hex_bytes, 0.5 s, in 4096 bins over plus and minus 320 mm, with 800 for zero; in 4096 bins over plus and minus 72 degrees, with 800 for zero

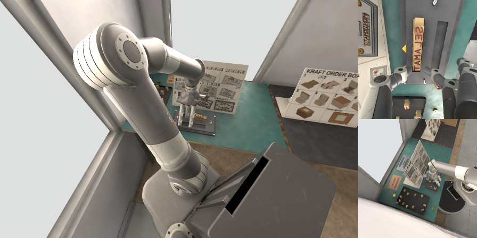R 55 617 500, -3 100 -5, -19 -6 -98, 26, tips 0 -26 176, 30 103 173, 0 23 178, -30 103 172. Base. Head -42 54. Camera 678, 0 81 59, 100 0 0

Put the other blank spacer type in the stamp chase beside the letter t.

6777617818347E07AED1680080080080084E7BD8008008008008507C3800800800800800
